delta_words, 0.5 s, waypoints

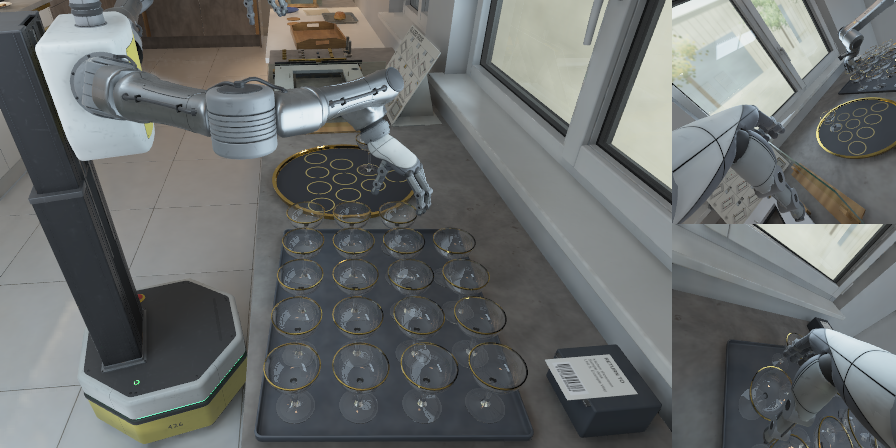R 146 556 886, 0 100 0, 81 0 -58, 104, tips 9 -10 133, 25 112 135, 7 112 135, -11 113 131. L -226 319 1594, 28 95 -12, -87 31 38, 104, tips 9 10 133, 25 -112 135, 6 -113 135, -11 -113 131. Base. Camera 704, 0 58 81, 100 0 0

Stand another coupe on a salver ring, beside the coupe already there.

R down 37 away 1 tipaway 0t500500500i500500500m500500500r500500500 L right 0i500500500m500500500 B500500500
